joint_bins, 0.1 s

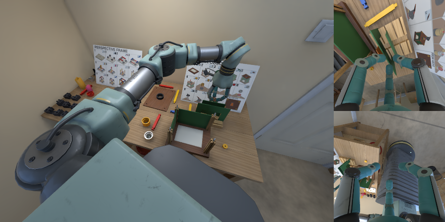R joints 4 124 -8 108 -68 89 -19, 336 -428 322, 0 29 -96, -100 0 0, 49, tips 0 -33 147, 28 16 147, -28 16 146. L joints 92 16 -89 67 -126 113 38, 600 85 182, 0 0 -100, 92 40 0, 20, tips 0 18 147, 15 -9 146, -16 -9 146. Torso joints 329. Base. Head 35 50. Camera 88 42 599, 52 37 -77, 57 -82 0

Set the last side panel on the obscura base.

128 128 128 128 128 128 128 89 128 128 128 128 128 128 128 128 128 126 126 127 124 128 126 124 36 128 128 128 128 128 128 128 128 128 128 128 128 128 128 128
